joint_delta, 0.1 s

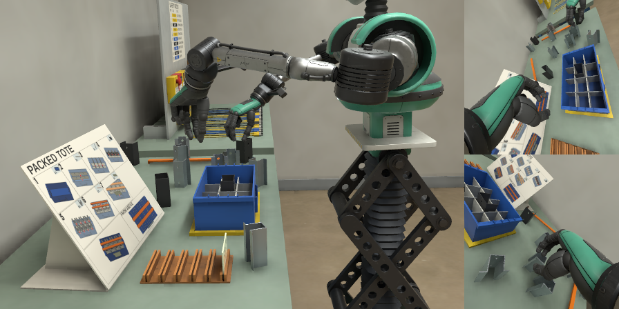R joints 51 84 -71 135 40 -35 43, 407 -195 153, 19 10 -98, 86 46 21, 23, tips 15 28 125, 24 66 126, 6 66 126, -10 40 66, -21 39 59. L joints 80 71 -71 99 108 -67 -35, 484 265 264, 1 0 -100, -51 86 -1, 24, tips 15 -27 124, 24 -67 125, 6 -66 125, -10 -40 66, -22 -39 59. Torso joints 357. Base. Camera 329 1396 507, 6 -97 -25, -100 -5 -4

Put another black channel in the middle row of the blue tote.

R478574508525415459662500t500500500i500500500m500500500r500500500l500500499 L500500500500499500500500t500500500i500500500m500500500r500500499l501501500 B500500500
